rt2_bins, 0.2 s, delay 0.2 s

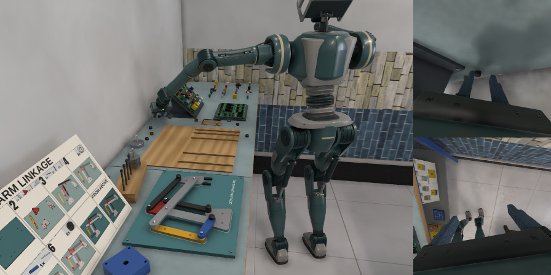R 537 -265 241, 0 0 -100, 0 -100 0, 110. L 320 772 25, 67 17 -73, -25 97 0, 34. Base. Camera -1372 793 652, 89 -16 -42, -18 -98 -1

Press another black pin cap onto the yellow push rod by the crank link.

0 128 128 128 128 128 128 0 136 128 125 128 128 128 177 128 128 128
